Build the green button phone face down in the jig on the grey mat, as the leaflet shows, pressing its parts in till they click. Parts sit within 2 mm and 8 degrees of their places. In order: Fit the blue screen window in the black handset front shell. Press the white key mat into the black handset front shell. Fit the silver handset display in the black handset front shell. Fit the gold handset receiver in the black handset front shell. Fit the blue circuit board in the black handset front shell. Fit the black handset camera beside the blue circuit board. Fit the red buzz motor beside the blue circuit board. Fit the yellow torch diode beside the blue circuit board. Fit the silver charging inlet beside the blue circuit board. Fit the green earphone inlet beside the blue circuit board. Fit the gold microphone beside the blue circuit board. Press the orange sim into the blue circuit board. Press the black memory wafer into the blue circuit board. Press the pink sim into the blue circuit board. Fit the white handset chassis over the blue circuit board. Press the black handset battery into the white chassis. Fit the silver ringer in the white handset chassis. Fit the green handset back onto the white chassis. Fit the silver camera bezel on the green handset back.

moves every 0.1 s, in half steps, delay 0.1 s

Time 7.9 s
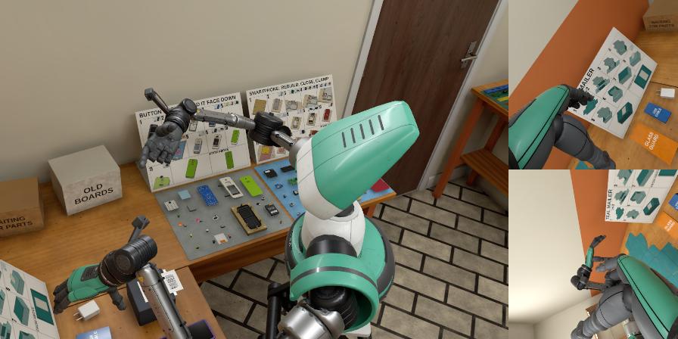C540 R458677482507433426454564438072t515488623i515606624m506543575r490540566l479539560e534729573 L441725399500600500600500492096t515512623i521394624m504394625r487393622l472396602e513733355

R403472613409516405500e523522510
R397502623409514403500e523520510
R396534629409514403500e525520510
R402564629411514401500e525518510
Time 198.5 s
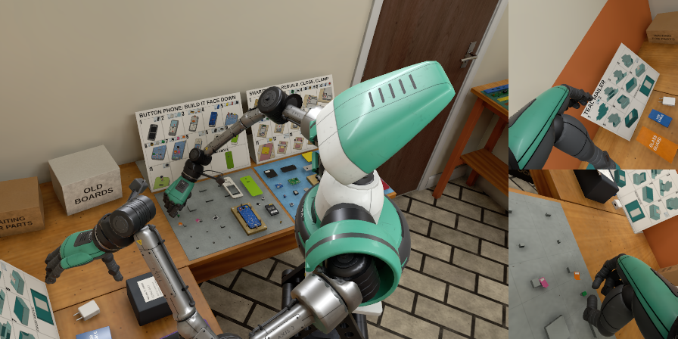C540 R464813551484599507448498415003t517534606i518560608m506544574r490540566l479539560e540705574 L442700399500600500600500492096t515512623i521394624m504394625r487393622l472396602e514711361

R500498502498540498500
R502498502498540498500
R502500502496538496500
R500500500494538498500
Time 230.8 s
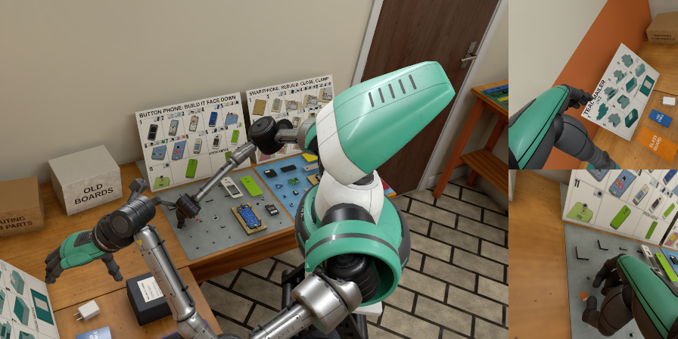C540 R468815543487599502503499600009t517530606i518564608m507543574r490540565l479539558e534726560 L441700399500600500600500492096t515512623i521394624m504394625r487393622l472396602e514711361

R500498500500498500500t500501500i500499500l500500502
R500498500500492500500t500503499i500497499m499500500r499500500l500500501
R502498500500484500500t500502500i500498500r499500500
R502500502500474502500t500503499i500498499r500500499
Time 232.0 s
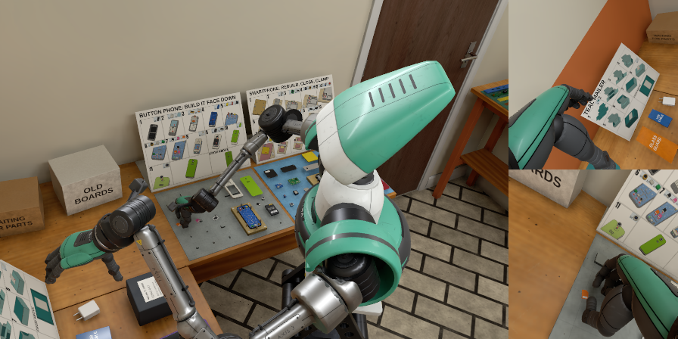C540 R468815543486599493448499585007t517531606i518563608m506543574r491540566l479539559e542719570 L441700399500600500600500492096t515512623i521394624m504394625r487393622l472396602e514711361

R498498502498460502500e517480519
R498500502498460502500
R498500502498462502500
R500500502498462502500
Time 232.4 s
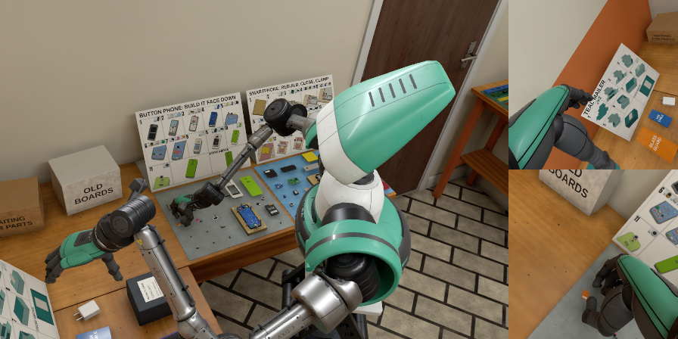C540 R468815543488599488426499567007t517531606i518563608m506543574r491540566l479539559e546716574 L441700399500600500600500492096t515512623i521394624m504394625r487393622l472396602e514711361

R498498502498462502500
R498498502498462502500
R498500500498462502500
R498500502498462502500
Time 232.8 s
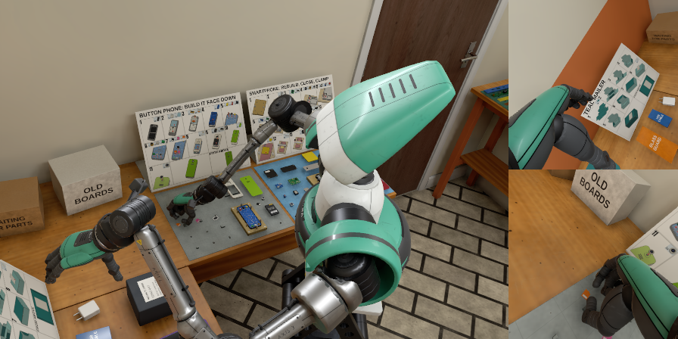C540 R467815543491598484410499545007t517531606i518563608m506543574r491540566l479539559e549714576 L442700399500600500600500492096t515512623i521394624m504394625r487393622l472396602e514711361

R498500500498462500500
R498498500498462500500
R498498502498462500500e488482501
R498500500496462500500
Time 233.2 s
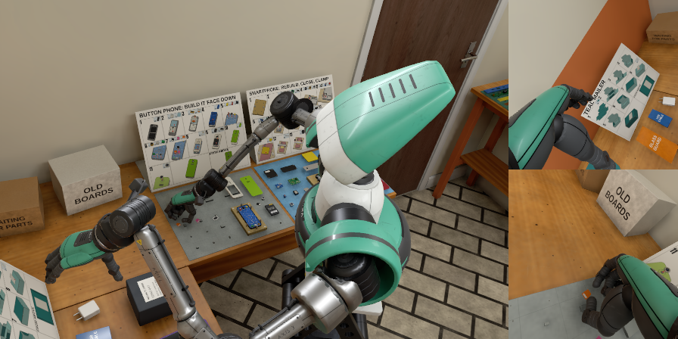C540 R467815543496598481402499519007t517531606i518563608m506543574r491540566l479539559e549711577 L442700399500600500600500492096t515512623i521394624m504394625r487393622l472396602e514711361

R496500500496462500500
R496500500498462500500
R496498498498462502500
R496498498498462500500
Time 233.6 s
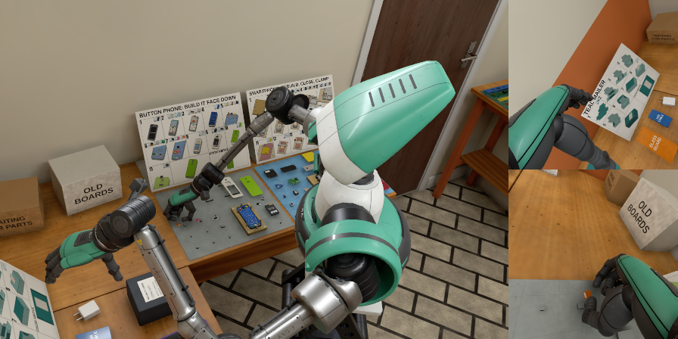C540 R466815543501598479400499491007t517531606i518563608m506543574r491540566l479539559e543706576 L441700399500600500600500492096t515512623i521394624m504394625r487393622l472396602e514711361

R498498500498462500500
R494498500498462500500
R498500500498462500500
R496498498498462498500e473504480
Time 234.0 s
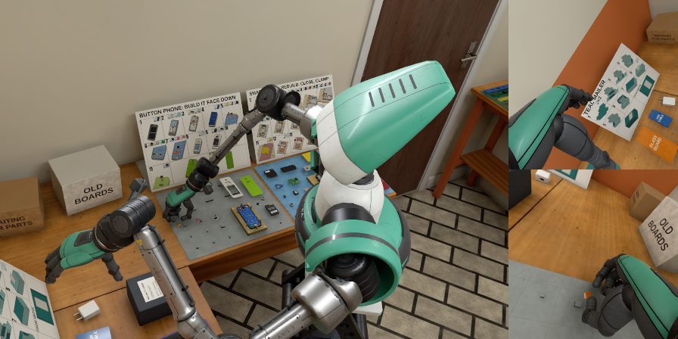C540 R466815543506597479407498464007t517531606i518563608m506543574r491540566l479539559e535703571 L441700399500600500600500492096t515512623i521394624m504394625r487393622l472396602e514711361

R498498498498462498500
R500500498498462498500
R500500498498462500500e485520483
R498500498498470500500
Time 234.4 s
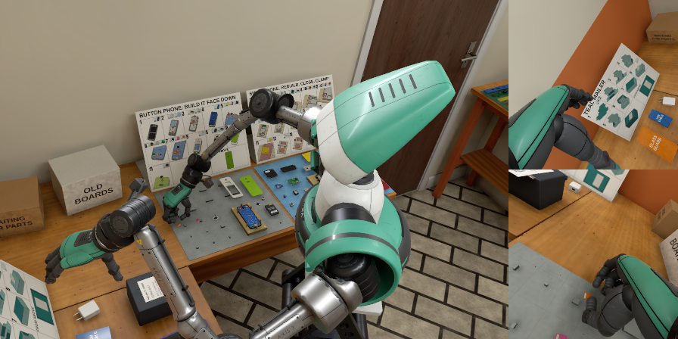C540 R466815542513597480420498440007t517531606i518563608m506543574r491540566l479539559e532706567 L441700399500600500600500492096t515512623i521394624m504394625r487393622l472396602e514711361

R500500500500478498500
R500498500500488498500
hold
hold
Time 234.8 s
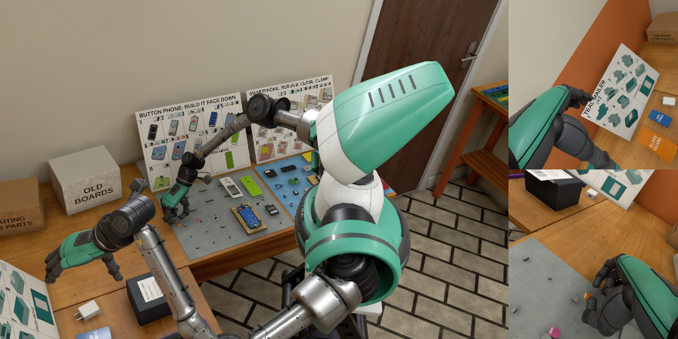C540 R466815542516597481426499432007t517531606i518563608m506543574r491540566l479539559e530707566 L441700399500600500600500492096t515512623i521394624m504394625r487393622l472396602e514711361

R500500500
Re506506502
R500508500
R500514500502500500500
R502518498
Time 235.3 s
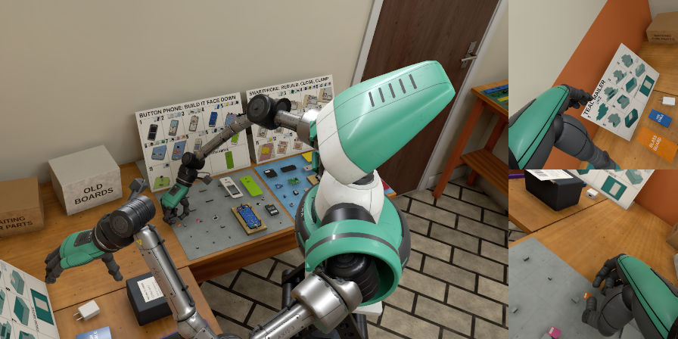C540 R466816542516597481426499432007t517531606i518563608m506543574r491540566l479539559e530709565 L441700399500600500600500492096t515512623i521394624m504394625r487393622l472396602e514711361

R500516498504500498500e502516496
R502514500
R500510500
R500506500
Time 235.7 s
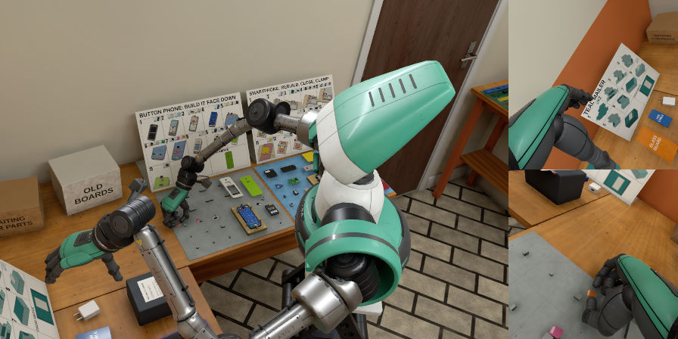C540 R466819542517597483426501432007t517531606i518563608m506543574r491540566l479539559e531712565 L441701399500600500600500492096t515512623i521394624m504394625r487393622l472396602e514711361

hold
hold
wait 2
Rt500503500i500498500
Rt500505500i500495500e506508502
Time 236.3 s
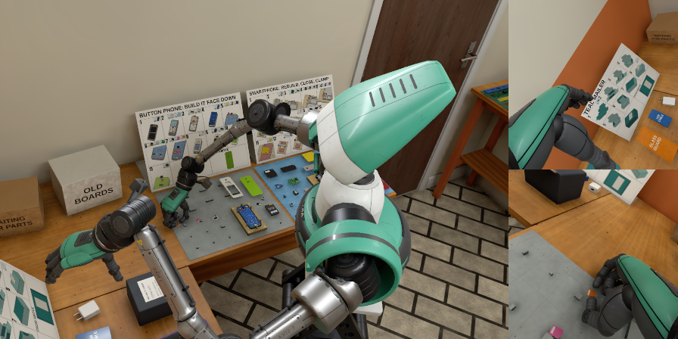C540 R466819542516597483426501432007t518531606i518562607m506543574r491540566l479539559e531712564 L442700399500600500600500492096t515512623i521394624m504394625r487393622l472396602e514711361

hold
Ri500496500
Ri501496501
Rt500498500i500499500m500501500
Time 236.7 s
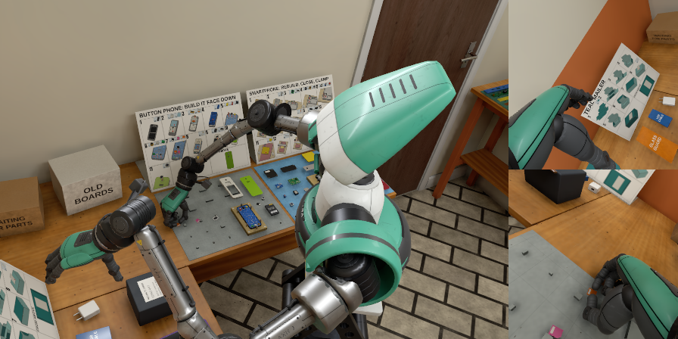C540 R466819542516597483426501432001t518535606i518558607m506543574r491540566l479539559e531713565 L442700399500600500600500492096t515512623i521394624m504394625r487393622l472396602e514711361

Rt500500499i500498499m500500497r499501498l500501498
Rr500500497l501500497
Rt500503499i500497499m500500497l501500497
R504502502m500500497r500500497l501500498
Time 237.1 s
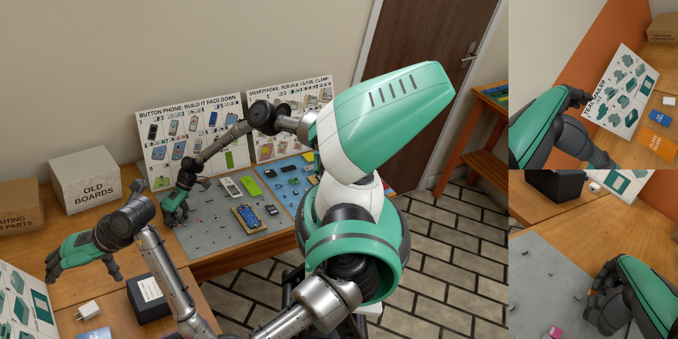C540 R466819542516597483426501432001t518534605i518558607m506543572r490540564l479539557e531713565 L441700399500600500600500492096t515512623i521394624m504394625r487393622l472396602e514711361

Rm500500497r500500497l500500498
Rm500500497
R502500500t500502499m500500497r500501498l500501498e506506504
hold
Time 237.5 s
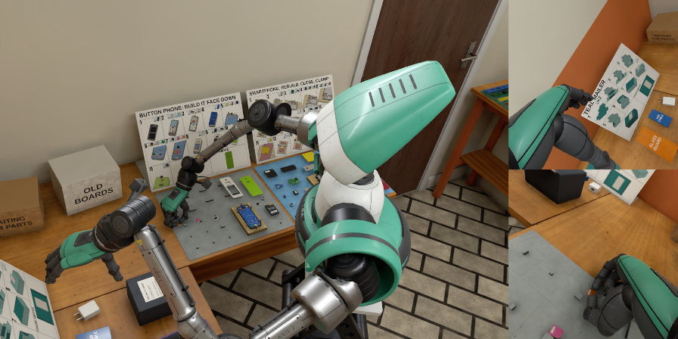C540 R466819542516597483427501432001t518534606i518558607m506543568r491540561l479539555e532713565 L442700399500600500600500492096t515512623i521394624m504394625r487393622l472396602e514711361

Ri500498499m500501499
R502498502
R500496500m500500501l500500501
R500492500r499500501
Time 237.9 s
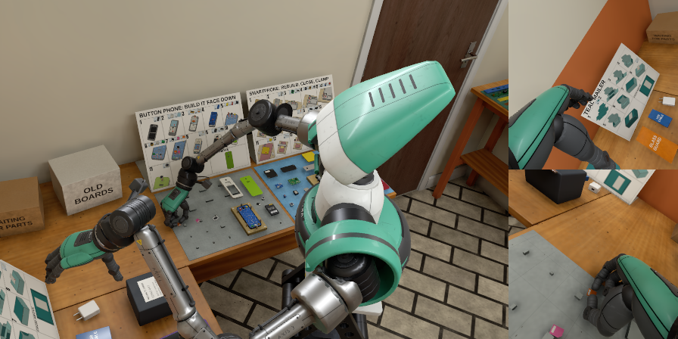C540 R466819542517597483426501432001t518534606i518557607m506544567r490541560l479540554e532713566 L441700399500600500600500492096t515512623i521394624m504394625r487393622l472396602e514711361

R500490498
R500488500
R500488500
R500488500
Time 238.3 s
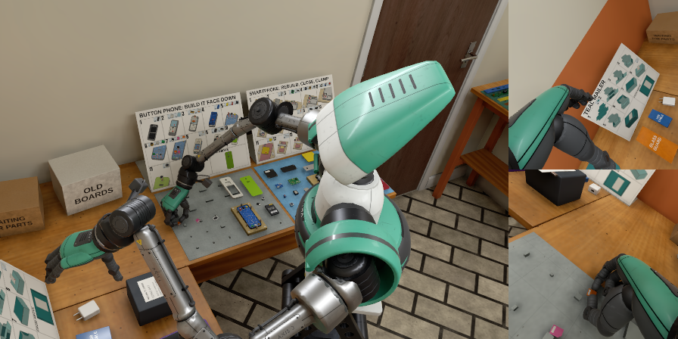C540 R466817542516597483427501432001t518534606i518557607m506544567r490541561l478541555e533711567 L441700399500600500600500492096t515512623i521394624m504394625r487393622l472396602e514711361

R500490500
hold
hold
hold
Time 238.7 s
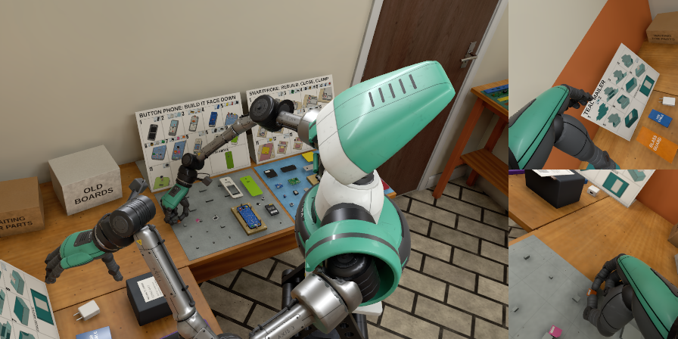C540 R466816542517597483426501432001t518534606i518557607m506544567r490541561l478541555e533710567 L441700399500600500600500492096t515512623i521394624m504394625r487393622l472396602e514711361

hold
R502498500
R502496500
R504492500
R504490500
R506488502500502500500
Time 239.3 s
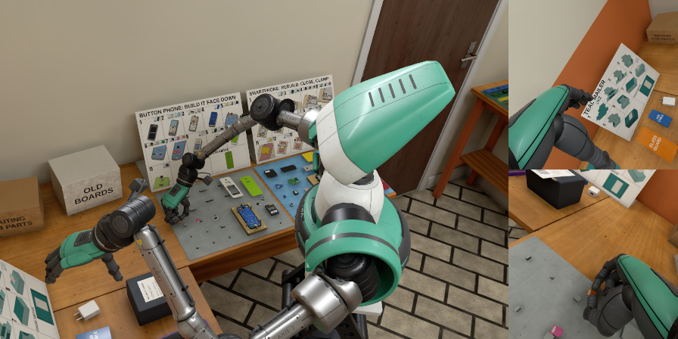C540 R467814542517597483427501432001t518534606i518557607m506544567r490541561l478541555e534709568 L441700399500600500600500492096t515512623i521394624m504394625r487393622l472396602e514711361

R508486501
R510486501
R512486501498502500500e517492515
R516488503e523494518
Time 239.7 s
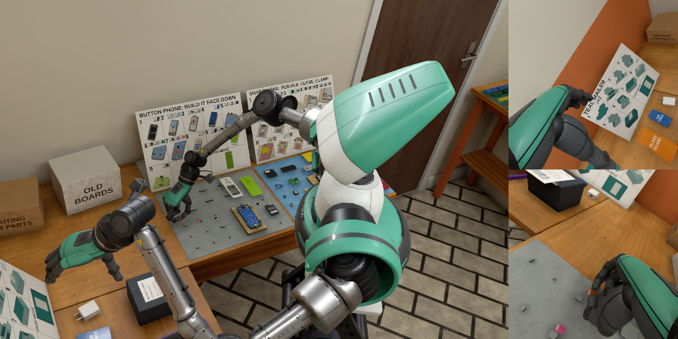C540 R469812542516597483426501433001t518534606i518557607m506544567r490541561l478541555e536706571 L441700399500600500600500492096t515512623i521394624m504394625r487393622l472396602e514711361

R520490501500502500500e523492518
R522488502500502500500
R528490502500504500500
R532494502500504500500
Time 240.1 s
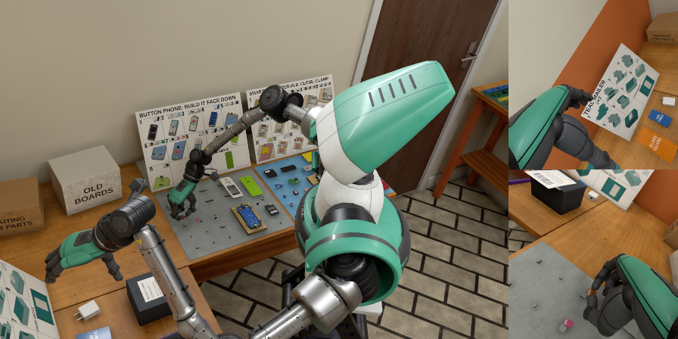C540 R473810543516597483424501435001t518534606i518557607m506544567r490541561l478541555e541704575 L441700399500600500600500492096t515512623i521394624m504394625r487393622l472396602e514711361

R534494502500504500500e535494521
R538494505500504500500
R540496505500504500500
R542496503
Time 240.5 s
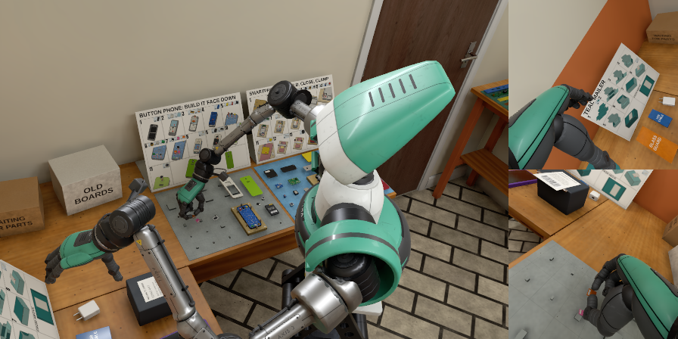C540 R481809544515597482422500437001t518534606i518557607m506544567r490541561l478541555e548702579 L441700399500600500600500492096t515512623i521394624m504394625r487393622l472396602e514711361

R546498503498504498500
R548498504e545496517
R548498504500504500500
R550500504500504500500t501501500
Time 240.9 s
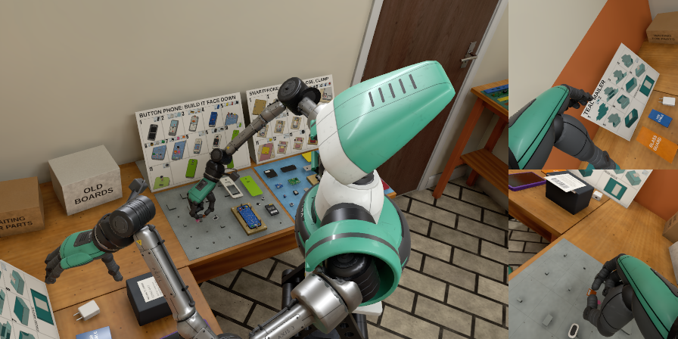C540 R489808544515597482421501439001t518534606i518557607m506544567r490541561l478541555e554701582 L441701399500600500600500492096t515512623i521394624m504394625r487393622l472396602e514711361

R548498506500506500500
R550500506
R548500504500504500500t500502499
R550500504500504500500
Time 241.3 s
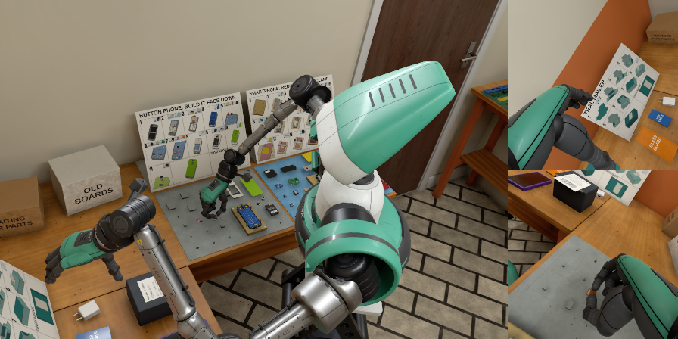C540 R499808545514597481419501441001t518534606i519557607m506544567r490541561l478541555e563700584 L442700399500600500600500492096t515512623i521394624m504394625r487393622l472396602e514711361

R548500504500504500500
R548500506500504500500
R546502503498504498500
R546502503498504498500
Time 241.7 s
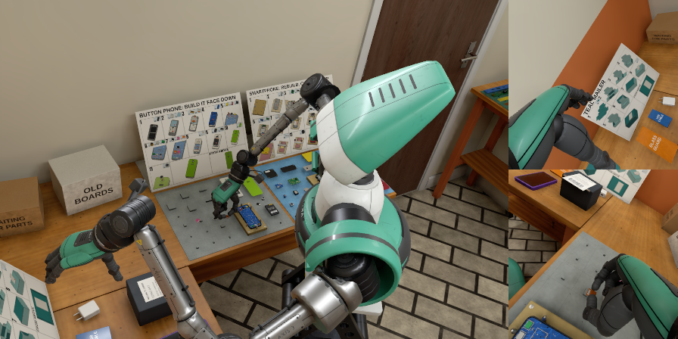C540 R510808546514597481417501444001t518534606i519557607m506544567r490541561l478541555e574698586 L442700399500600500600500492096t515512623i521394624m504394625r487393622l472396602e514711361

R542502503500504500500
R538500505
R536500503500502500500
R534502502500504498500
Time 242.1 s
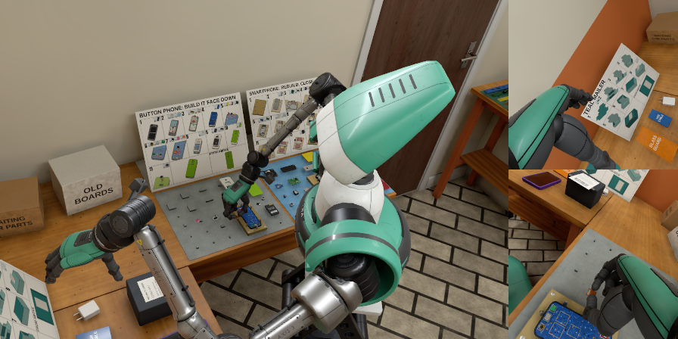C540 R518809547513597481416500446001t518534606i519557607m506544567r490541561l478541555e581697586 L442700399500600500600500492096t515512623i521394624m504394625r487393622l472396602e514711361

R532504502
R528504502500504500500
R526504502
R524504502500502500500
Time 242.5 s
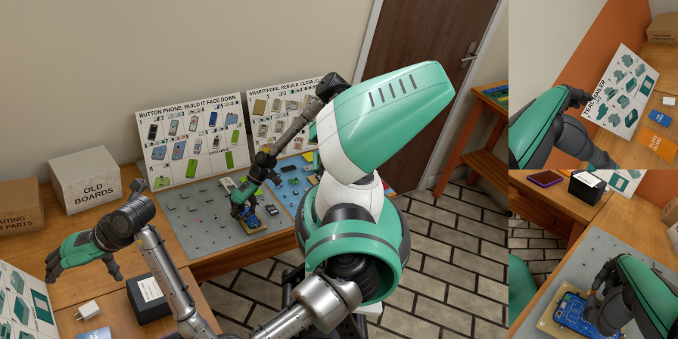C540 R524809548513597480414501448001t518534606i519557607m506544567r490541561l478541555e585696586 L441700399500600500600500492096t515512623i521394624m504394625r487393622l472396602e514711361

R520506501500502500500
R516506501e502496502
R512508501500502500500e496496504
R510508501
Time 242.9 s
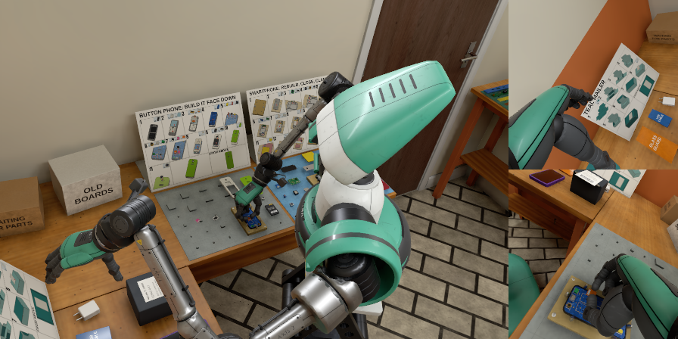C540 R528811548512597480414501449001t518534606i519557607m506544567r490541561l478541555e585695586 L442700399500600500600500492096t515512623i521394624m504394625r487393622l472396602e514711361

R508508501500502500500
R504504502
R504504502
R504502500
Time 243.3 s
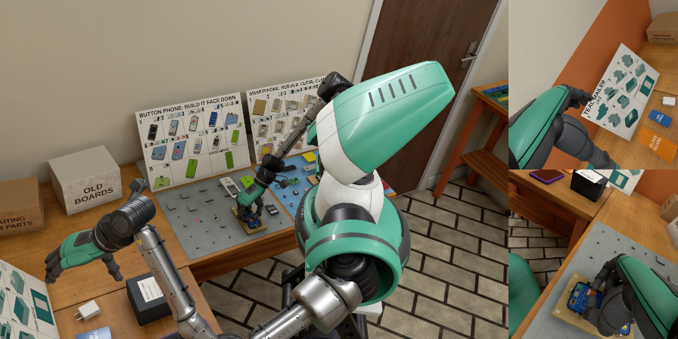C540 R529812548512597480413501450001t518534606i519557607m506544567r490541561l478541555e585695586 L442700399500600500600500492096t515512623i521394624m504394625r487393622l472396602e514711361

hold
hold
hold
R498504498498492500500
R498508498498486502500
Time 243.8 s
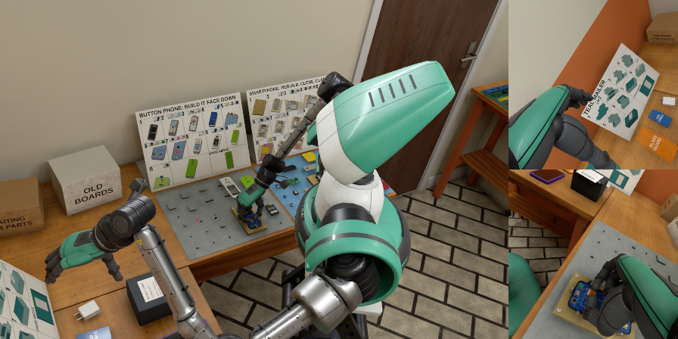C540 R529813548513597480414500449001t518534606i519557607m506544567r490541561l478541555e585696586 L442700399500600500600500492096t515512623i521394624m504394625r487393622l472396602e514711361

R498508498498488502500
hold
hold
hold
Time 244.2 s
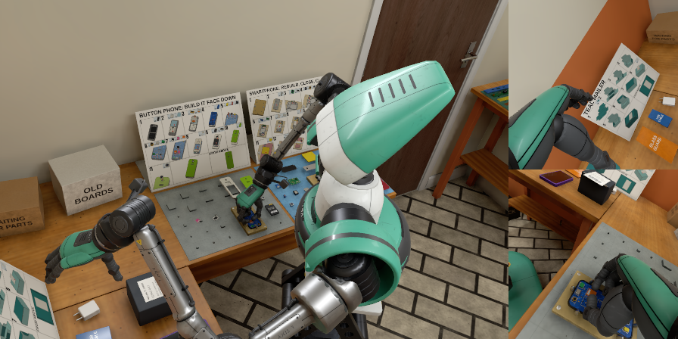C540 R529814548513597479417499444001t518534606i519557607m506544567r490541561l478541555e583696586 L441700399500600500600500492096t515512623i521394624m504394625r487393622l472396602e514711361

R500500500
R500502500
hold
Ri500499500
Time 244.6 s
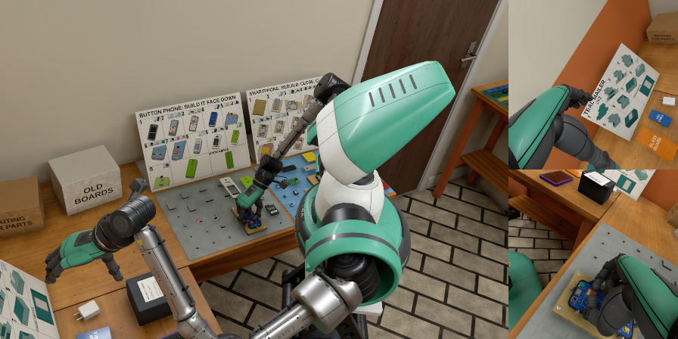C540 R529814548513597479417499444001t518534606i519557607m506544567r490541561l478541555e582697586 L442700399500600500600500492096t515512623i521394624m504394625r487393622l472396602e514711361

Rt500501500
Rt500499500i500501500
Rt500498500
Rt500497500i500503500
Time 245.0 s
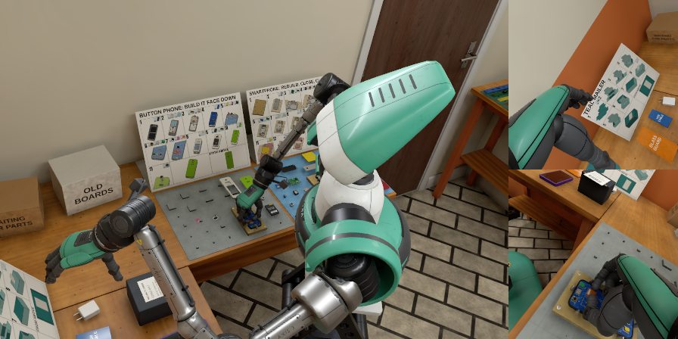C540 R529814548513597479417499444002t518533606i519558607m506544567r490541561l478541555e582697586 L442700399500600500600500492096t515512623i521394624m504394625r487393622l472396602e514711361

Rt500497500
Ri499503500
hold
Ri499502500
R500496500i500501500
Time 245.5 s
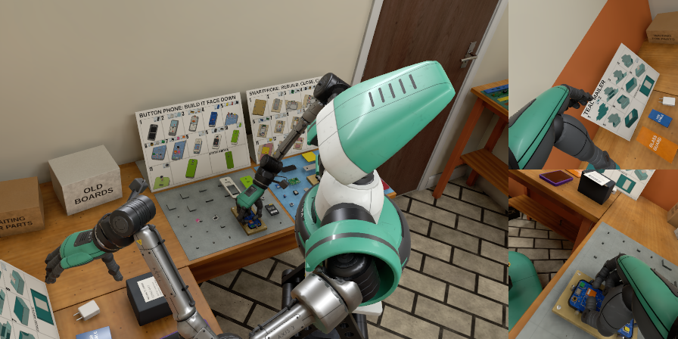C540 R529814548513597479417499444006t518531606i518561607m506544568r490541561l478541555e582697586 L442700399500600500600500492096t515512623i521394624m504394625r487393622l472396602e514711361

R500492500
R500486500i500501500m500500501r500500501l500500501
R500484500m500500504r500500502l500499502
R500488500t500501500m500500505r500499503l501498503
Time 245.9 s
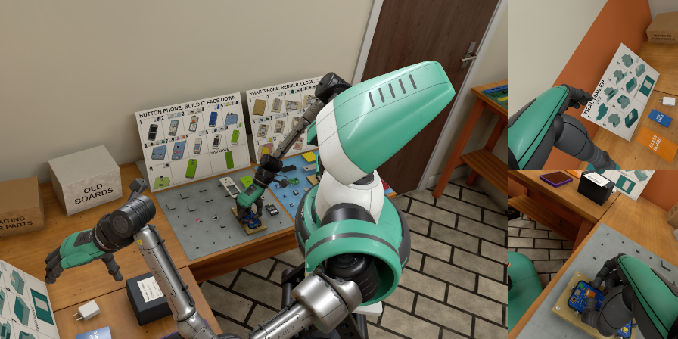C540 R529812548513597479417499444007t518531606i518562607m506544568r490541561l478540555e585695586 L441700399500600500600500492096t515512623i521394624m504394625r487393622l472396602e514711361

Rm500500505r500499503l501499503
Rm500500502r500500502
Rm500500502r500500502l500500502
R500500500500502500500t499502500i500498500r500500502
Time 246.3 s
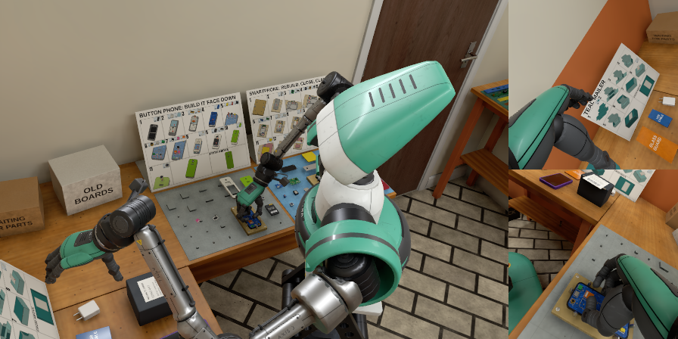C540 R529811548513597480417499444006t518531606i518563607m506543573r490540565l479539559e585695586 L441700399500600500600500492096t515512623i521394624m504394625r487393622l472396602e514711361

R498500498504508504500t499505500i500496500
R494502496509514509500i500495500
R494504498513518511500
R494506498513518509500t500499499i500499499e514502499
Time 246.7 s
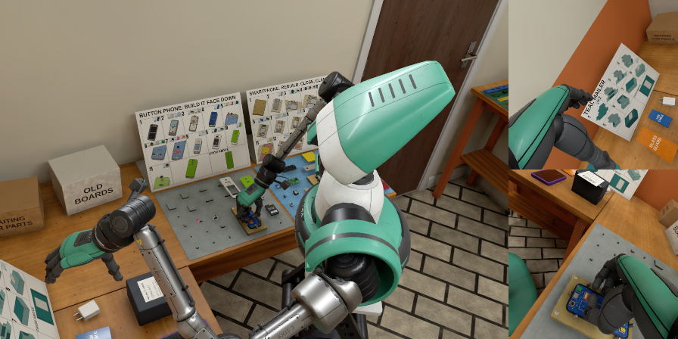C540 R527812548507598484413498452000t517536606i518558608m506543574r490540566l478539560e587695586 L441700399500600500600500492096t515512623i521394624m504394625r487393622l472396602e514711361

R498508498508512505500t500498500i500499500
R502510498i500499500
R498508502t501505498i501494498m500500498r500500498l501501498
R500508500t500501500i500499500m500501500r501500500l501500500
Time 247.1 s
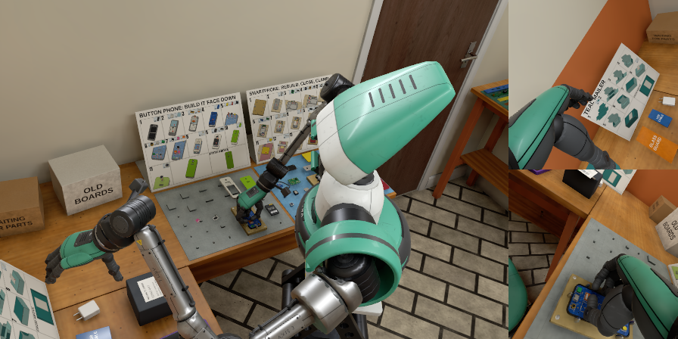C540 R527814548504599487410498456000t517535606i519557607m506543574r490540566l479539559e587697586 L442700399500600500600500492096t515512623i521394624m504394625r487393622l472396602e514711361

Rt501505498i501496498m500500499r500500499l500500499
R502500500t500499501i500502501m500500501r500500501l500500501
Rt500499502m500500501
R502500500
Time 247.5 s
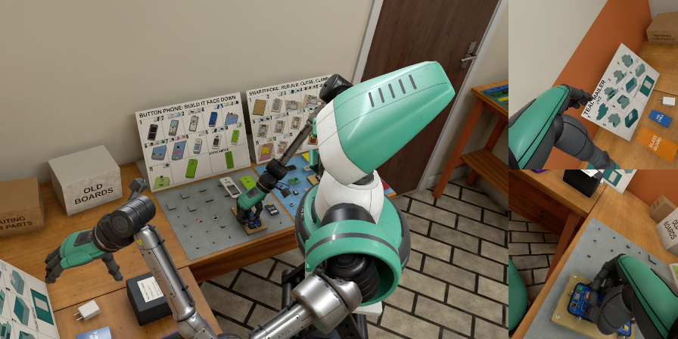C540 R527814548504599487410498456000t518538605i519556607m506543574r490540566l479539559e587697586 L442700399500600500600500492096t515512623i521394624m504394625r487393622l472396602e514711361

hold
R500500500
hold
Re494496504
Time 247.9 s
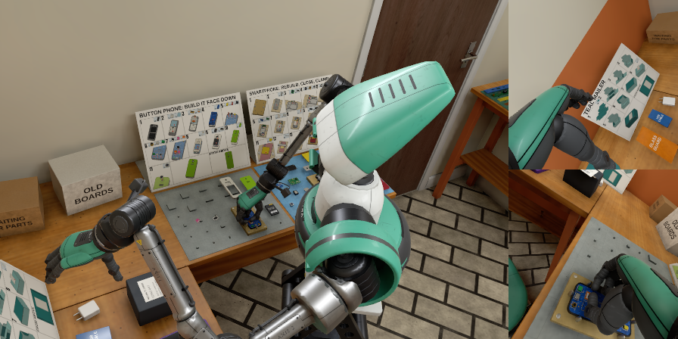C540 R527814548504599487410498456000t518537606i519557607m506544574r490540566l479539560e587697586 L441700399500600500600500492096t515512623i521394624m504394625r487393622l472396602e514711361

R500500498
hold
R500500500t500498501
Ri499501501
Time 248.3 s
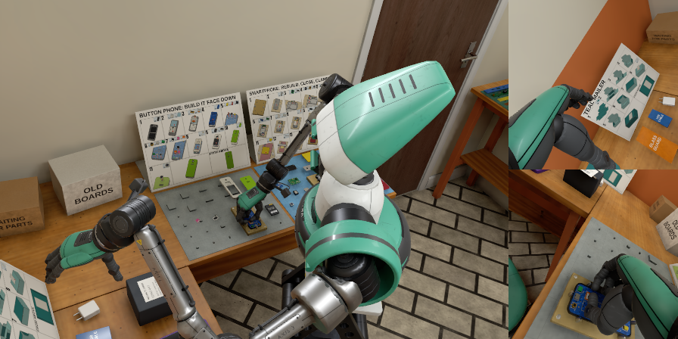C540 R527814547504599487410498456000t517537606i519557607m506544574r490540566l479539560e586697586 L442700399500600500600500492096t515512623i521394624m504394625r487393622l472396602e514711361

R502502502e496500502
Re494498502
R502504502t500498502
R500506502
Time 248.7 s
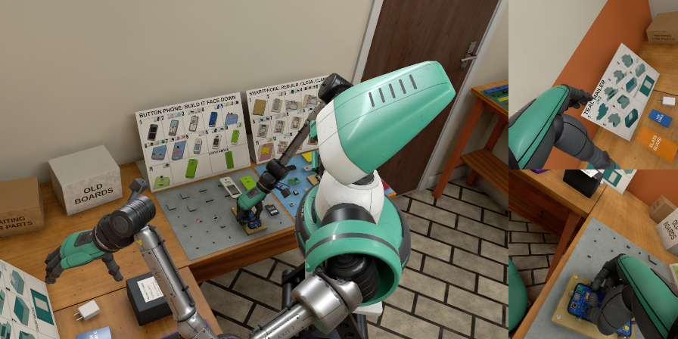C540 R527814547504599487410497456000t517537606i518557608m506544574r490540566l479539560e586696586 L442700399500600500600500492096t515512623i521394624m504394625r487393622l472396602e514711361

hold
R502504502
R502498502
R502492502t500495503i499504501
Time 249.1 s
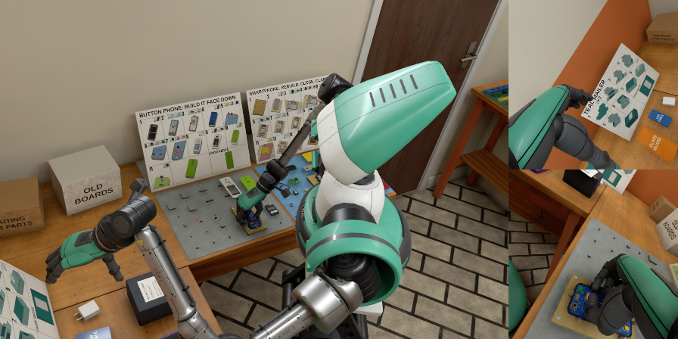C540 R527814547504599487410497456000t517537606i518557608m506544574r490540566l479539560e586696586 L442700399500600500600500492096t515512623i521394624m504394625r487393622l472396602e514711361

R502488502t500488502i498511500
R500484502t500486501
R500482500t500493499i499506499
R500482500t500499499
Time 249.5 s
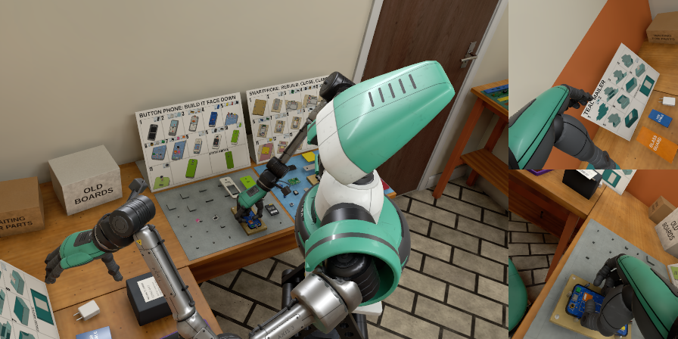C540 R527811547504599487410498456017t517524608i517568608m506544574r490540566l479539560e587694586 L442700399500600500600500492096t515512623i521394624m504394625r487393622l472396602e514711361

R500486500t500502499
hold
hold
hold
